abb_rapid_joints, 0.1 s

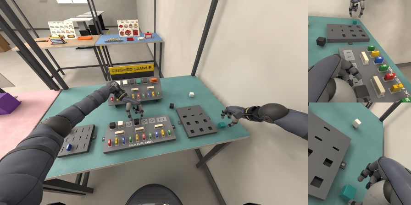R joints 72 90 -86 118 62 -46 36, 468 -404 72, 0 0 -100, 100 6 0, 25, tips 15 19 124, 15 75 125, 7 43 74, -10 40 66, -22 39 60. L joints 62 30 -64 64 120 -91 -33, 490 104 71, -70 -15 -70, -20 98 -1, 24, tips 15 -20 124, 15 -73 125, 6 -44 74, -9 -40 65, -21 -39 59. Torso joints 691. Base. Head 0 45. Camera 132 0 554, 71 0 -71, 0 -100 0
T_ROB_R: MoveAbsJ [72.3,89.6,-86.3,118.1,61.7,-45.7,36.2], vmax, fine, tool0;
T_ROB_R: g_MoveTo 25.3;
T_ROB_R: Set_thumb [15.0,18.6,124.2];
T_ROB_R: Set_index [15.3,74.6,125.2];
T_ROB_R: Set_middle [6.5,43.3,74.1];
T_ROB_R: Set_ring [-10.2,40.1,66.3];
T_ROB_R: Set_little [-21.5,38.8,59.8];
T_ROB_L: MoveAbsJ [62.0,29.7,-64.1,64.0,120.3,-91.4,-33.3], vmax, fine, tool0;
T_ROB_L: g_MoveTo 23.9;
T_ROB_L: Set_thumb [15.3,-19.6,124.4];
T_ROB_L: Set_index [15.3,-73.3,125.3];
T_ROB_L: Set_middle [6.3,-43.8,73.8];
T_ROB_L: Set_ring [-9.5,-39.6,64.6];
T_ROB_L: Set_little [-21.0,-38.9,59.2];
Set_torso [690.5];
Set_base [0.0,0.0,0.0];
Set_head [0.1,45.0];

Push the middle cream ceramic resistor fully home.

T_ROB_R: Set_thumb [15.0,18.5,124.2];
T_ROB_R: Set_index [15.3,74.5,125.2];
T_ROB_R: Set_middle [6.5,43.6,73.6];
T_ROB_R: Set_ring [-10.2,40.0,66.3];
T_ROB_R: Set_little [-21.3,38.7,59.8];
T_ROB_L: MoveAbsJ [62.0,30.0,-64.1,64.8,119.9,-91.0,-33.1], vmax, fine, tool0;
T_ROB_L: g_MoveTo 19.8;
T_ROB_L: Set_thumb [15.3,-23.6,124.4];
T_ROB_L: Set_index [15.3,-70.3,125.3];
T_ROB_L: Set_middle [6.3,-43.9,74.5];
T_ROB_L: Set_ring [-9.5,-40.6,66.3];
T_ROB_L: Set_little [-21.0,-39.0,58.6];
